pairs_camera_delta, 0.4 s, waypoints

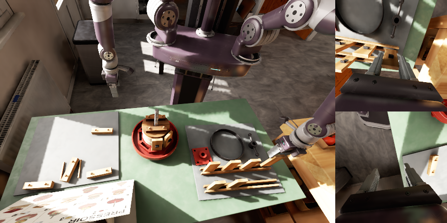R -269 -116 847, -9 60 79, 11 80 -59, 70. L 461 179 686, -9 60 80, 99 -2 12, 45. Base. Camera 760, 9 -60 -80

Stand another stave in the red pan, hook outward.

R: position x=+0 y=+0 z=+0 | L: position x=-113 y=-49 z=+5 rotation rx=-2.1 ry=+13.9 rz=+18.3 grip=-10
